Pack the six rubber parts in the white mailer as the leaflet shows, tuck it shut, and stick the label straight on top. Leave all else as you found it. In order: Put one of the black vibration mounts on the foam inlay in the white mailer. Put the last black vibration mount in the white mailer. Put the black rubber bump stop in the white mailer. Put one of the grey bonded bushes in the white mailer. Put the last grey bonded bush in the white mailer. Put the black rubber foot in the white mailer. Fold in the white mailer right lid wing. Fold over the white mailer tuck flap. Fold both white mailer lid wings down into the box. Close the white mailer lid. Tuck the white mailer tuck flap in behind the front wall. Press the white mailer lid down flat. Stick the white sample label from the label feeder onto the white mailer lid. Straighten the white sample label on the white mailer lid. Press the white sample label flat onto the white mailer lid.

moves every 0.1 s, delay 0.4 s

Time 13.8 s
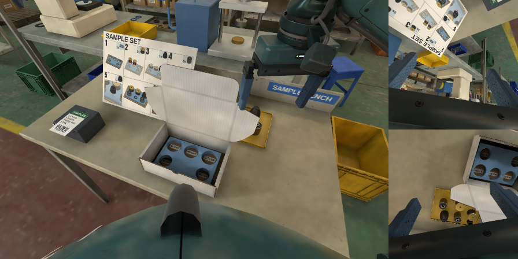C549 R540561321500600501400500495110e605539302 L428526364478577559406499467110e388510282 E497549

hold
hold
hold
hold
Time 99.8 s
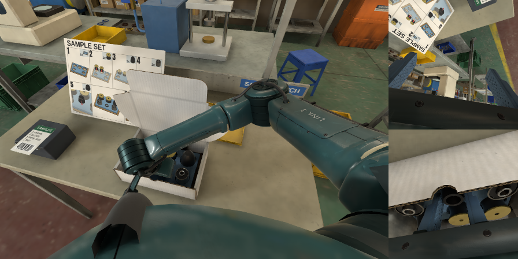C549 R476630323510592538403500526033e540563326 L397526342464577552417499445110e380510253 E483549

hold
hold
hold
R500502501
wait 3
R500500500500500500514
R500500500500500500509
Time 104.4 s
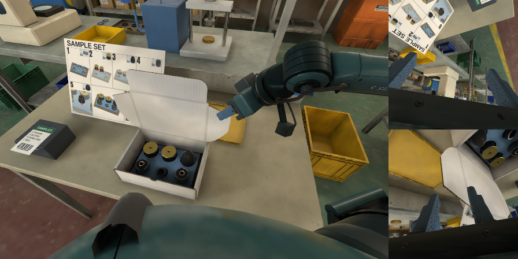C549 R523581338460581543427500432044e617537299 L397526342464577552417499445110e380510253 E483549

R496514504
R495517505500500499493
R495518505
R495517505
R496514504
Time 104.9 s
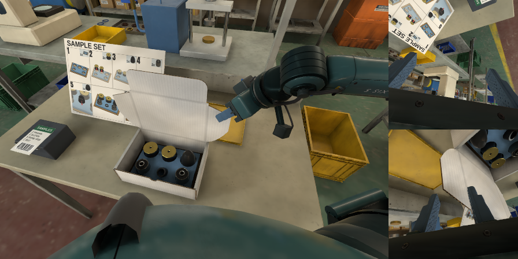C549 R521585340460581543426500432038e616538300 L397526342464577552417499445110e380510253 E483549

R497511502500500500490
R498506501
R498501499500500500494
R497500497500501500500
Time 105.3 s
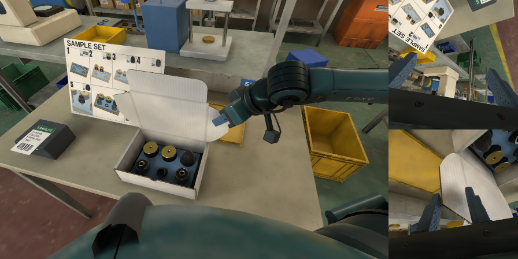C549 R520592341461581543427500432038e614541303 L397526342464577552417499445110e380510253 E483549

R495500496500501500493
R494500495500501500500
R494500495500502499496
R494500494500505499500
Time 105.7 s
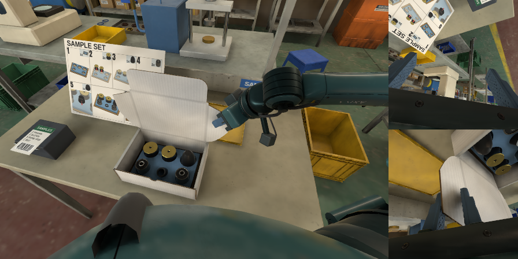C549 R519593341461581543426500432024e613541304 L397526342464577552417499445110e380510253 E483549

R493499495500509500495
R494500495499512500500
R495500496499515499500
R495500497499516499500
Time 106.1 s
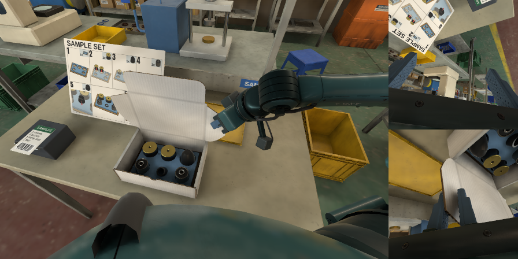C549 R517593339463582544424501435015e611542307 L397526342464577552417499445110e380510253 E483549

R494500497499517499500e476500520
R494500497498517499500
R493500497497517499500
R493500497497517499500
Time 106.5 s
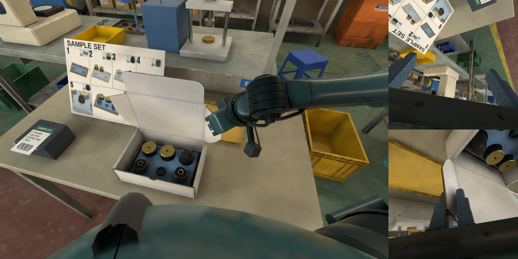C549 R515593337473583549413500451011e604543313 L397526342464577552417499444110e380510253 E483549

R493500497497516499500
R501500501501496500500
hold
hold
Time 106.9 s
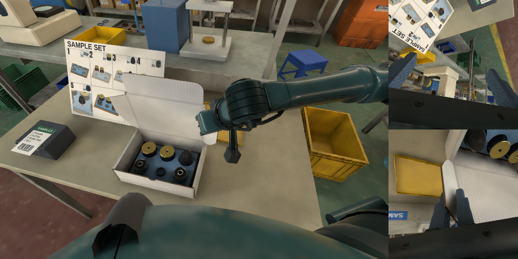C549 R512594335486585552403500474011e593545321 L397527342464577552417499444110e379510253 E483549

hold
hold
hold
hold
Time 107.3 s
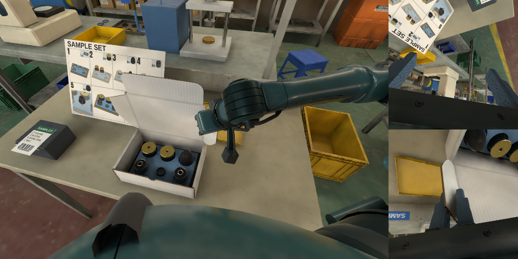C549 R512594336484584552405500470011e595545320 L397527342464577552417499445110e379510253 E483549

R500500500500500500529
hold
hold
hold
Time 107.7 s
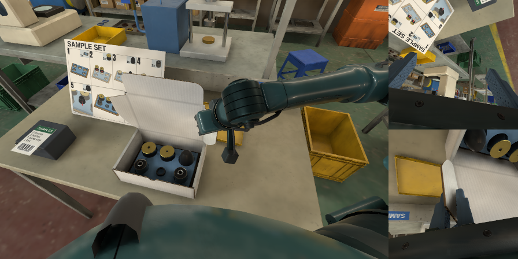C549 R512594336484584552404500470011e595545320 L397527342464577552417499445110e379510253 E483549

hold
hold
R500500499500500500520
R500499496
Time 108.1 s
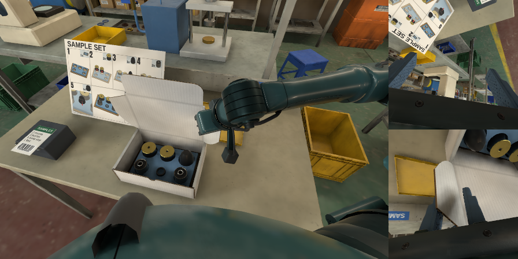C549 R512594336484584552405500470040e595545320 L397527342464577552417499445110e380510253 E483549

R500499493499500500500
R500500492
R500500493
hold
hold
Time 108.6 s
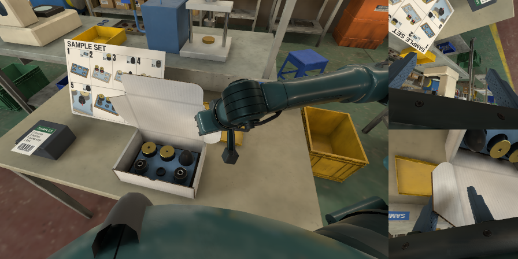C549 R512594334484584551405500470058e595545320 L397527342464577552417499445110e380510253 E483549

hold
R498501496
R495501492501500499500
R493502490
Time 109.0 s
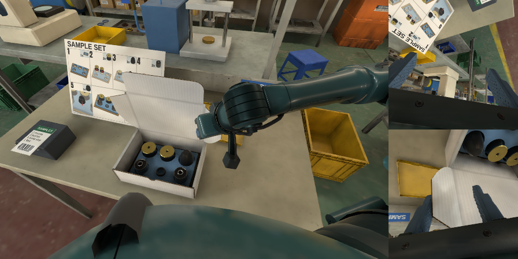C549 R513594332484585551405500470060e594545320 L397527342464577552417499445110e380510253 E483549

R492501490
R491501491
R490501492
R489501494
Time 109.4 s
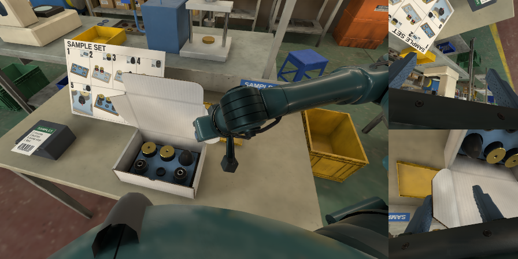C549 R510594329485584552405501470060e591546322 L397527342464577552417499444110e380510253 E483549

R488500495
R487500497
R486500499
R486500500
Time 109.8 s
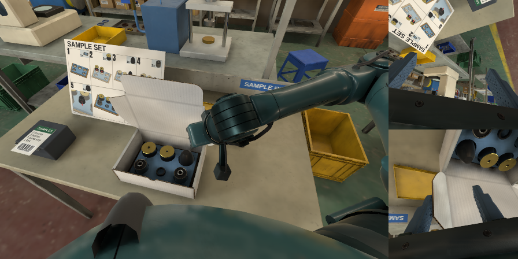C549 R506595326485584552405501470060e585547325 L397527342464577552417499444110e380510253 E483549

R487501501
R492501501
R497501500
hold
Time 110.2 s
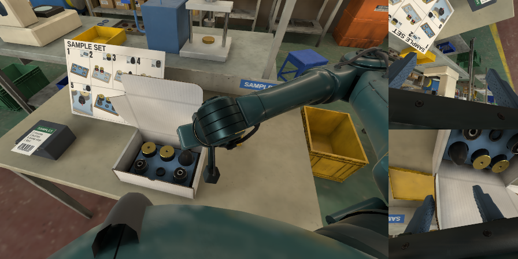C549 R502595326485584552404501471060e578547327 L397527342464577552417499444110e379510253 E483549

hold
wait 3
R495500501499499501500
R492500502
R490499503499499501500
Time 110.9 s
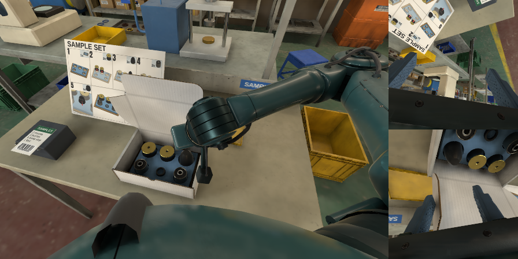C549 R500595326485584552404501470060e576548328 L397527342464577552417499445110e379510253 E483549

R490499504
R491499505
R492499504
R493499503
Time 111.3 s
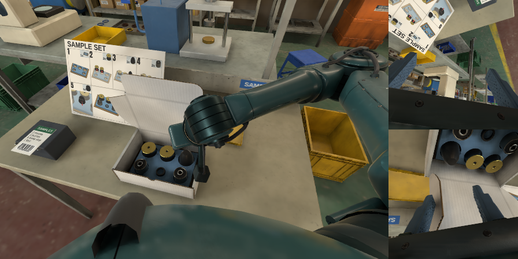C549 R497595326484585551405500470060e575548328 L397527342464577552417499445110e379510253 E483549

R495499502
R498500502
hold
R502500499
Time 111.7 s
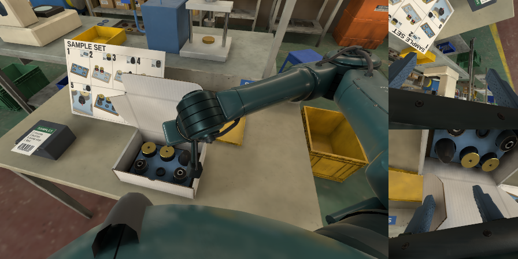C549 R494594328484585550405500469060e572548329 L397527342464577552417499444110e379510253 E483549

R505500497
R508500495
R511501494
R514501495
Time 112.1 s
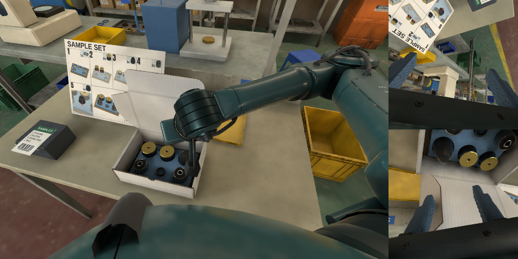C549 R494594328484585551405500469060e572548329 L397527342464577552417499445110e380510253 E483549

R515501495
R515500495
R515500494
R513498492
